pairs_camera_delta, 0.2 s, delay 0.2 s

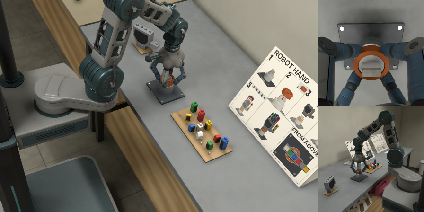R 33 -109 1640, -9 67 73, 29 -69 67, 48, tips 0 -33 156, 34 0 157, 0 34 157, -33 0 157. Base. Camera 2044, 9 -67 -73

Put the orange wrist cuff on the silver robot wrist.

position x=+0 y=+0 z=+1 grip=-10 thumb thumb_x=+0 thumb_y=-12 thumb_z=+5 index index_x=+14 index_y=+1 index_z=+3 middle middle_x=+0 middle_y=+0 middle_z=+1 ring ring_x=-15 ring_y=+1 ring_z=+3 | base forward=+0 left=+0 turn_left=+0.0
